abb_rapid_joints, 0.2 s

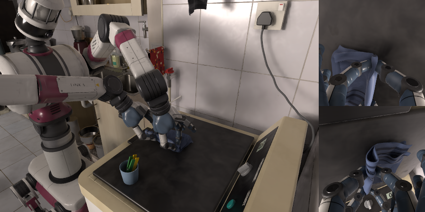R joints 121 11 72 101 -109 -51 10, 600 111 34, 49 37 -79, -13 93 35, 0, tips 0 -12 146, 23 77 145, 0 5 148, -23 78 145. L joints 139 -11 20 65 -31 -61 123, 694 105 37, 18 27 -95, -3 -96 -27, 0, tips 0 11 144, 23 -80 144, 0 -5 146, -23 -78 145. Torso joints 156. Camera 988 -352 459, -55 70 -46, 80 60 -3
T_ROB_R: MoveAbsJ [121.2,10.7,71.8,101.0,-108.7,-51.0,9.9], vmax, fine, tool0;
T_ROB_R: g_MoveTo 0.0;
T_ROB_R: Set_thumb [0.0,-12.0,145.8];
T_ROB_R: Set_index [23.0,77.3,145.0];
T_ROB_R: Set_middle [0.0,5.5,148.1];
T_ROB_R: Set_ring [-23.0,77.9,145.4];
T_ROB_L: MoveAbsJ [139.3,-11.1,19.9,65.4,-31.5,-61.4,122.6], vmax, fine, tool0;
T_ROB_L: g_MoveTo 0.0;
T_ROB_L: Set_thumb [0.0,11.5,144.4];
T_ROB_L: Set_index [23.0,-80.5,144.4];
T_ROB_L: Set_middle [0.0,-5.5,146.2];
T_ROB_L: Set_ring [-23.0,-77.9,145.3];
Set_torso [155.8];

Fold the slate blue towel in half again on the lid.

T_ROB_R: MoveAbsJ [121.2,11.0,71.9,101.2,-108.9,-50.6,9.9], vmax, fine, tool0;
T_ROB_R: g_MoveTo 0.3;
T_ROB_R: Set_thumb [0.0,6.8,136.9];
T_ROB_R: Set_index [23.0,77.5,144.9];
T_ROB_R: Set_middle [0.0,-22.0,132.6];
T_ROB_R: Set_ring [-23.0,77.7,145.3];
T_ROB_L: MoveAbsJ [139.5,-10.9,19.9,65.5,-31.5,-61.4,122.5], vmax, fine, tool0;
T_ROB_L: Set_thumb [0.0,-20.3,125.1];
T_ROB_L: Set_index [23.0,-80.1,144.6];
T_ROB_L: Set_middle [0.0,37.3,110.6];
